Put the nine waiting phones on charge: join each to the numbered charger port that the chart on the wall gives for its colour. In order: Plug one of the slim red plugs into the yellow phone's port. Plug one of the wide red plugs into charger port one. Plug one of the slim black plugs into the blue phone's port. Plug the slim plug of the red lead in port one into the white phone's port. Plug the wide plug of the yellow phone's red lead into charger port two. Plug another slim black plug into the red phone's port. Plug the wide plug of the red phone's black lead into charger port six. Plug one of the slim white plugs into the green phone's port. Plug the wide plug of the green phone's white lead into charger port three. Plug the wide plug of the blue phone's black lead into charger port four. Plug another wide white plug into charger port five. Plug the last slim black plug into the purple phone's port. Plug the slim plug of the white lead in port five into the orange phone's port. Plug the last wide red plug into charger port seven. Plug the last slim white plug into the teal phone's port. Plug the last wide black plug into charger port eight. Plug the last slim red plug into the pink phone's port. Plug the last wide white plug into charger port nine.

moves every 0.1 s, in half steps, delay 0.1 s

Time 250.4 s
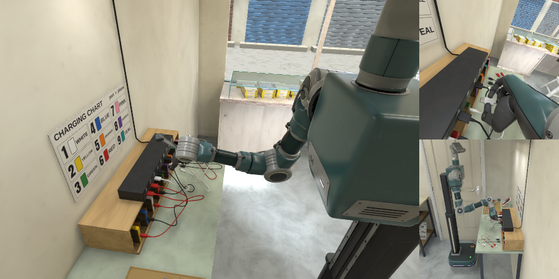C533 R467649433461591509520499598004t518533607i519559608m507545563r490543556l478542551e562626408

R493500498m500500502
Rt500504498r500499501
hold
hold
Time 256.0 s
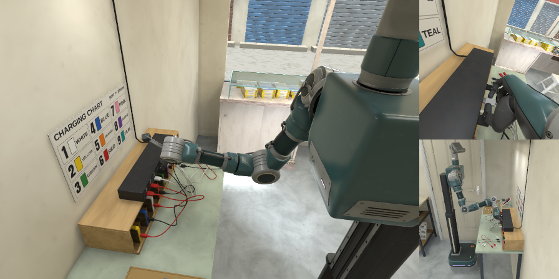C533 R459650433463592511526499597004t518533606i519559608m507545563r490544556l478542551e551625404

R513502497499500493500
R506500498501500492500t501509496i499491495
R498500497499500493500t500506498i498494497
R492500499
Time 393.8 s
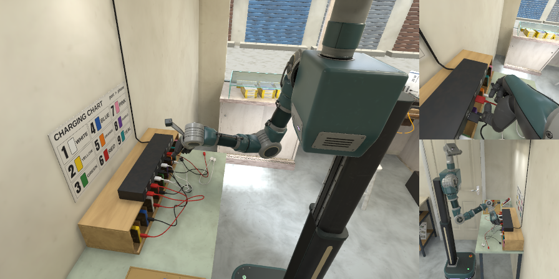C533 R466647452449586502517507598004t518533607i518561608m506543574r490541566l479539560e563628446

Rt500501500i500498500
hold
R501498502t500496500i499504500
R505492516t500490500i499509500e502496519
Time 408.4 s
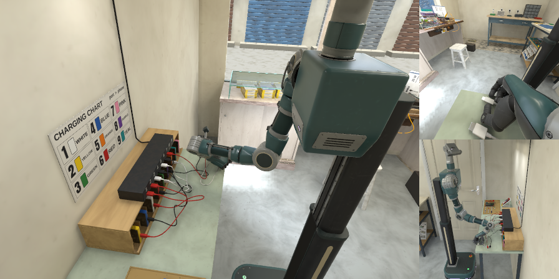C533 R522683484514585551597500474006t518531606i518562608m507543574r490540566l479539560e559629427

hold
Rt499502500i500496500
Rt500499499i500499499r500500499
Rt500502498i501496498m500500498r500500497l500500498
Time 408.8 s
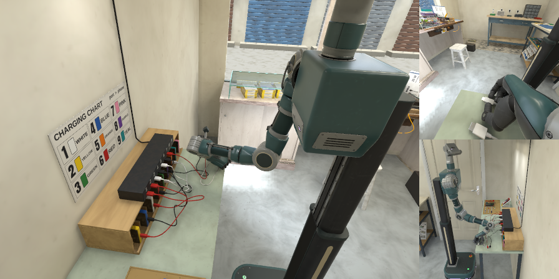C533 R522683484514585551597500474002t518534606i518558608m507543574r490540566l479539560e559629427

R502500499t500506497i501494497m500500497l501500497
R500490497m500500497r500500497
R500482497t500506498i501493497m500500497r500500497l501501497
R502478499t501504499i501495498m500500497r500500497e494498487
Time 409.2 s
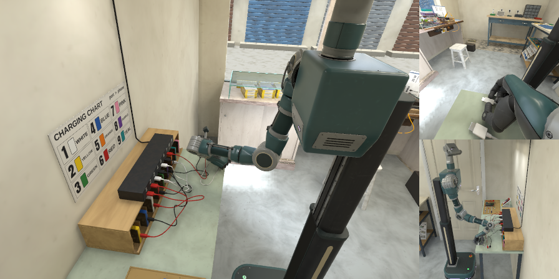C533 R522682484514585551597500474002t518534605i518558607m507543571r490540563l479539557e559629427

R502476499t501502500i501497499m500500497r500500497l500500498e490496480
R500474497t500502499m500500497r500500497l500500498e487496477
R500476497m500500497r500501498e489496483
R500486497m500501498l500501499e493498488
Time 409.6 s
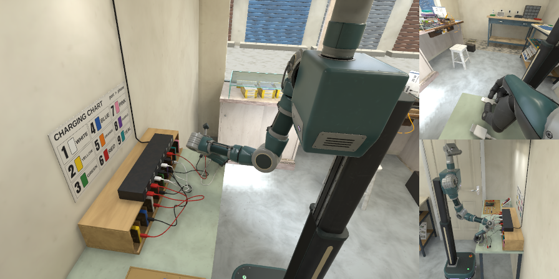C533 R521678484514585551597500474002t518534606i519558608m507543567r490540560l479540554e558629423

hold
Rr500501499
hold
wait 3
R502500496
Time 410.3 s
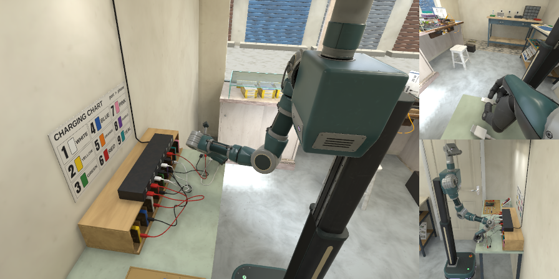C533 R521676484514585551597500474002t518534606i519558608m507544565r490541558l478541553e557628422

hold
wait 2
R498486497500486500500
R493472495500472500500e533506500
R488466491500458500500e551510510
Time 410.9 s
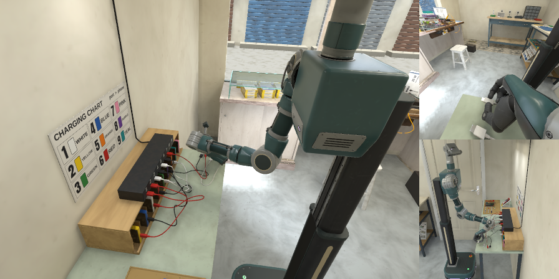C533 R521675484512585552597500477002t518534606i519558608m507544565r490541558l478541553e558628421

R480468490500448503500e564512529
R474472493497442512500t501503499i500496498r500501500e577512546
R472476494491442525500e582508540
R472482497485444532500m500500499r500501499l500500499e579502526
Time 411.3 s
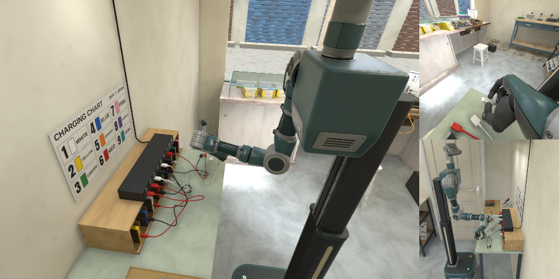C533 R516669482492585552599503511002t518534606i519558608m507544565r490542558l478541553e571631426

R472484499480446536500t501504498i501495497m500500498l500501498e578498531
R470486501476448537500t501505498i501494497r499501498e573494537
R468488502470450536500t500506497i501493496m500501499e569490555
R467492503466452534500t500507497m500501499e564482587
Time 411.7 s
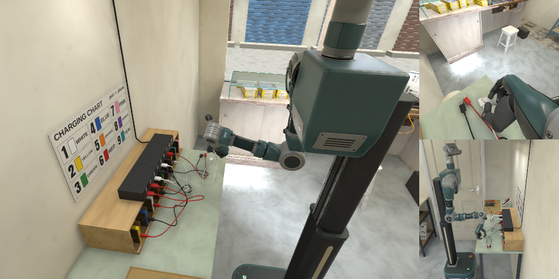C533 R509666482455584530584529545002t519534606i518557608m507544564r490543557l478542551e586631433

R467494506462454533500e555478599
R465498507459456529500e536478581
R462498507455458527500e515482562
R459500507453460524500
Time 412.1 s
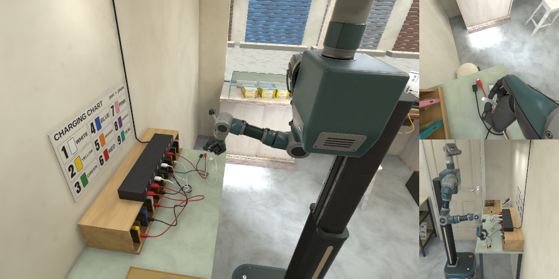C533 R501665481433574491557559557002t518534606i518557608m507545563r489543556l478542551e597627449

R457502506451460521500
R452504507446462519500
R449504507443466515500
R444508506440474511500
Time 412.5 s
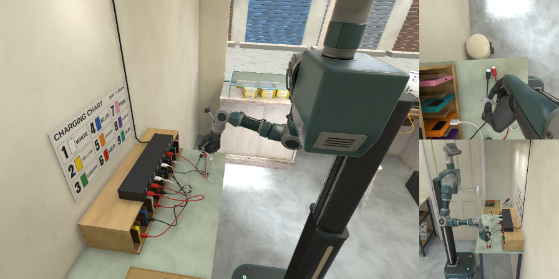C533 R492665480432553449532583545002t518534606i518557608m507545563r489543556l478542551e593624459

R441512503442482510500
R443516499448490508500
R446516496459496507500
R451516496477500503500t501506498i501494497
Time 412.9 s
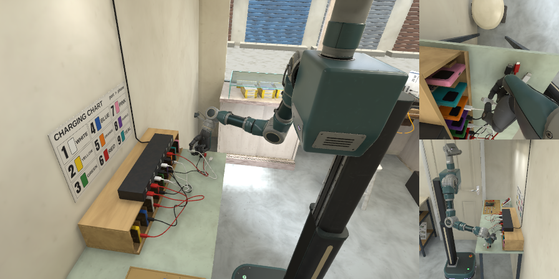C533 R480666480438522425520597512002t518534606i518557608m507545563r489543556l478542551e575623467

R458516495t501506497i501493496
R475510494499502498500i501494497
Rt500503499i501496498
Rt500502499i501497498m500500501
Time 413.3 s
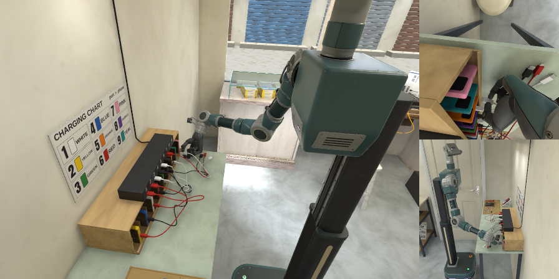C533 R471669480438513423519598501002t519534606i518557608m507545563r489543556l478542551e563621468

Rm500499501r500499501l501499501
Rm500499502
hold
hold
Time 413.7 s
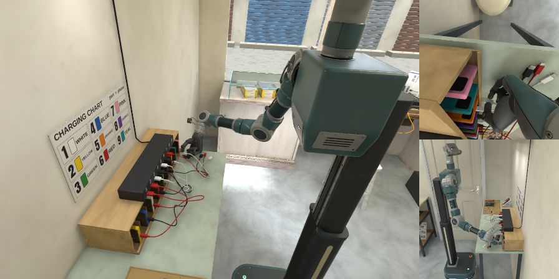C533 R471669480437513423519598501002t519534606i519557608m507544564r490542557l478541552e563621467

hold
hold
hold
hold
